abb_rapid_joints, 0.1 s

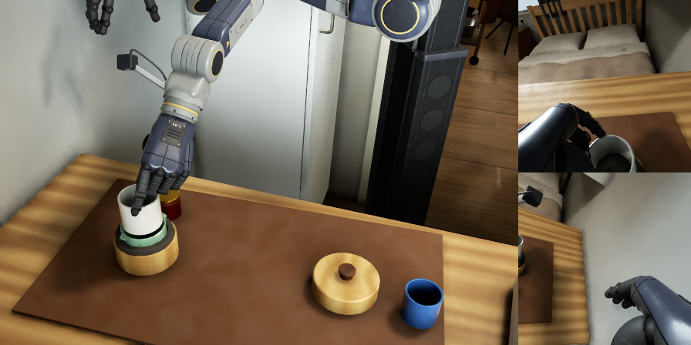R joints 4 77 -37 83 43 -101 24, 555 9 310, 2 7 -100, 90 44 5, 96, tips 15 -12 123, 21 106 124, 4 106 125, -13 107 122, -28 104 102. L joints -41 94 102 93 -89 -34 33, 587 331 144, 43 -8 -90, -20 -98 0, 40, tips 15 -10 125, 15 -85 125, 6 -45 63, -10 -42 56, -22 -42 51. Torso joints 585. Camera 583 1025 676, -22 -78 -59, -96 27 0
T_ROB_R: MoveAbsJ [4.2,76.9,-36.9,82.9,42.5,-101.1,24.0], vmax, fine, tool0;
T_ROB_R: g_MoveTo 96.0;
T_ROB_R: Set_thumb [14.9,-11.9,123.1];
T_ROB_R: Set_index [21.1,105.6,124.2];
T_ROB_R: Set_middle [3.9,106.2,125.3];
T_ROB_R: Set_ring [-12.6,106.7,121.6];
T_ROB_R: Set_little [-28.2,104.4,102.2];
T_ROB_L: MoveAbsJ [-41.2,93.6,101.7,93.4,-88.9,-33.9,33.0], vmax, fine, tool0;
T_ROB_L: g_MoveTo 40.1;
T_ROB_L: Set_thumb [15.0,-9.8,124.6];
T_ROB_L: Set_index [15.2,-85.0,125.4];
T_ROB_L: Set_middle [6.2,-44.8,63.0];
T_ROB_L: Set_ring [-9.7,-42.2,55.9];
T_ROB_L: Set_little [-21.9,-41.8,51.1];
Set_torso [584.6];

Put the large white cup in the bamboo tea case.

T_ROB_L: MoveAbsJ [-41.1,92.4,102.6,93.1,-87.6,-33.1,32.8], vmax, fine, tool0;
T_ROB_L: g_MoveTo 24.7;
T_ROB_L: Set_thumb [16.2,-24.0,123.7];
T_ROB_L: Set_index [16.1,-70.4,124.2];
T_ROB_L: Set_middle [6.2,-44.8,62.9];
T_ROB_L: Set_ring [-9.8,-42.3,55.6];
T_ROB_L: Set_little [-21.2,-40.9,51.8];
